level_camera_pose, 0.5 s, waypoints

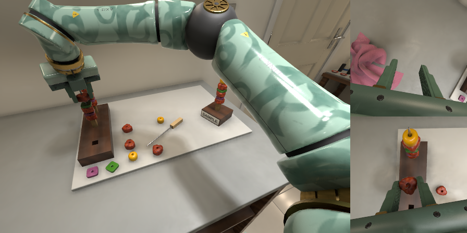R -279 234 392, -25 90 34, 81 0 59, 32. L -548 152 97, -28 90 32, 74 -1 67, 44. Base. Head -37 39. Camera 402, 0 62 78, 100 0 0
R430559348475590534581500559032 L363538274472590532574499567044 B500500500 E500500

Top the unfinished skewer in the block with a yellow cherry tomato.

R430561348475590534581501559044
